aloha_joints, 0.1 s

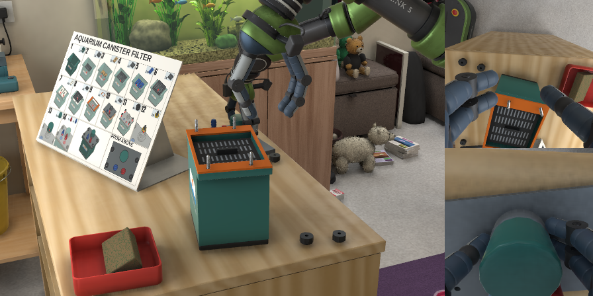R joints 17 26 43 -41 -47 -108, 612 -430 32, -1 0 -100, -42 91 1, 50, tips 0 -34 146, 12 33 147, -12 33 147. L joints -7 16 108 -14 -85 -161, 617 184 323, 0 0 -100, 96 26 0, 40, tips 0 30 146, 12 -28 146, -12 -28 147. Torso joints 845. Base. Camera 736 1124 672, -5 -91 -40, -100 6 -2
[-0.124, 0.273, 1.888, -0.250, -1.482, -2.815, 0.32, 0.000, 0.030, 0.146, 0.012, -0.028, 0.146, -0.012, -0.028, 0.147, 0.293, 0.450, 0.747, -0.712, -0.817, -1.891, 0.40, 0.000, -0.034, 0.146, 0.012, 0.033, 0.147, -0.012, 0.033, 0.147, 0.845, 0.000, 0.000, 0.000]

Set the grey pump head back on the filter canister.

[-0.123, 0.273, 1.888, -0.250, -1.482, -2.815, 0.32, 0.000, 0.030, 0.146, 0.012, -0.028, 0.146, -0.012, -0.028, 0.147, 0.293, 0.449, 0.748, -0.714, -0.817, -1.889, 0.25, 0.000, -0.005, 0.135, 0.012, 0.012, 0.141, -0.012, 0.011, 0.141, 0.845, 0.000, 0.000, 0.000]
